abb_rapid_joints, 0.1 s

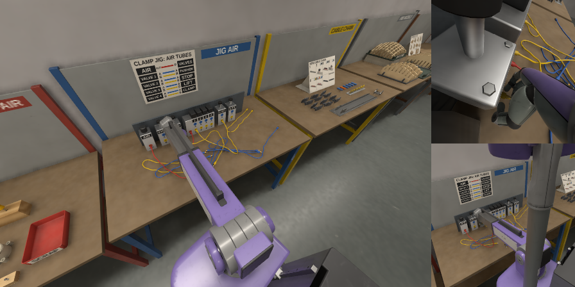R joints 11 81 232 -23 -72 110, 790 -204 35, 34 19 -92, -30 -91 -29, 11, tips 17 26 104, 17 69 105, 7 35 83, -8 31 75, -18 31 67. Torso joints 708. Base. Camera 17 118 838, 51 -45 -73, -66 -75 0
MoveAbsJ [11.0,81.2,232.2,-23.1,-72.2,109.6], vmax, fine, tool0;
g_MoveTo 11.5;
Set_thumb [17.2,25.7,103.6];
Set_index [17.3,69.5,104.9];
Set_middle [6.6,35.0,83.3];
Set_ring [-8.3,30.8,74.7];
Set_little [-17.9,31.4,66.6];
Set_torso [708.1];
Set_base [0.0,0.0,0.0];

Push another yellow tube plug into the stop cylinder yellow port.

MoveAbsJ [11.0,81.3,231.4,-23.1,-72.4,109.6], vmax, fine, tool0;
Set_thumb [17.3,25.1,104.2];
Set_index [17.2,69.0,104.8];
Set_middle [6.3,36.2,86.4];
Set_ring [-8.2,31.8,77.7];
Set_little [-17.8,33.0,69.4];
Set_base [0.0,0.2,0.0];
